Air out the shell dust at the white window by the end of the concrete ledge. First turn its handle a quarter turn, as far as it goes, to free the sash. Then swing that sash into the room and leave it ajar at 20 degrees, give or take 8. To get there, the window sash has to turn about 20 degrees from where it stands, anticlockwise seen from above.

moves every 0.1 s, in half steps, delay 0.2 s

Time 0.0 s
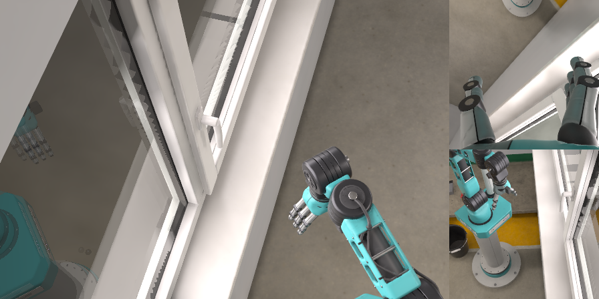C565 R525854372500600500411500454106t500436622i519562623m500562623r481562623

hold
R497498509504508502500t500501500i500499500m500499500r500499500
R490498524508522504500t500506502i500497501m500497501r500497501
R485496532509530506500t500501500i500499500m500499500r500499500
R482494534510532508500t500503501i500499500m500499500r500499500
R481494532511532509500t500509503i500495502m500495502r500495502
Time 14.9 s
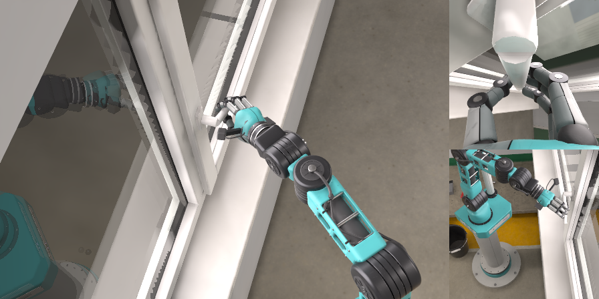C565 R474833428443537573515417554012t500481622i519498619m500507621r481502620

R506470513521502498500
R505472511521502498500
R505470511522502497500
R505468511522502497500
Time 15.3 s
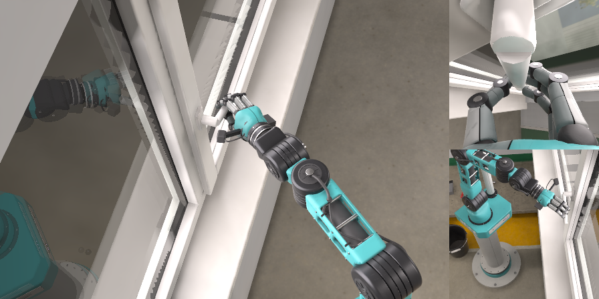C565 R474831429444530577512411544012t500481623i519498619m500507621r481502620

R506468508521500498500
R506468508519500497500
R504468507522502497500
R504466507522502497500
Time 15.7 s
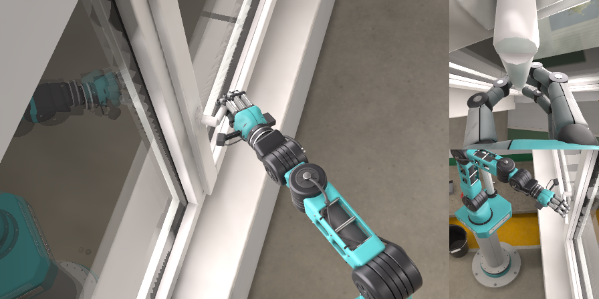C565 R475829430445523580508406533012t500481623i519498619m500507621r481502620

R504464507521500498500
R505466504521500498500
R505466504522500497500
R504464502522500497500
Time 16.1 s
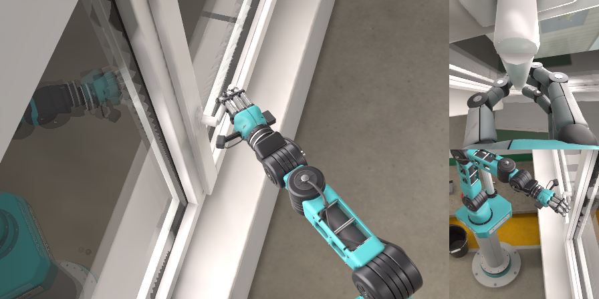C565 R475827431446516583504402521012t500481623i519498619m500507621r481502620

R503464501522500497500
R503464501521500498500
R502464499522500500500
R501464497523500499500
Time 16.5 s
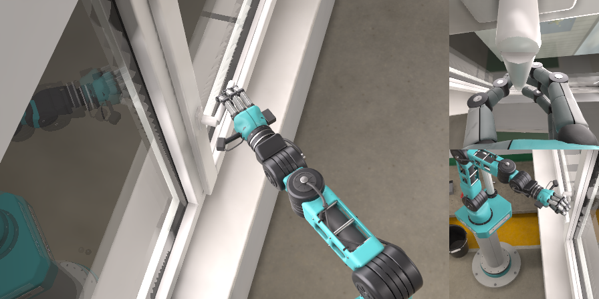C565 R475824431446508584500400509012t500481623i519498619m500507621r481502620

R501456497521500498500
R501458497518500498500
R501468497516500499500
R501470497514500500500t500531486
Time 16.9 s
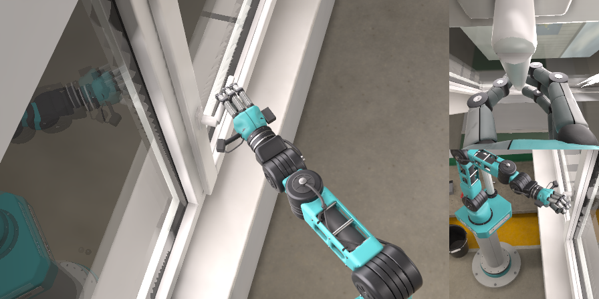C565 R475821431446499584497400497012t500480623i519498619m500507620r481502620

R501472497m500499500
hold
Rt500534485
hold
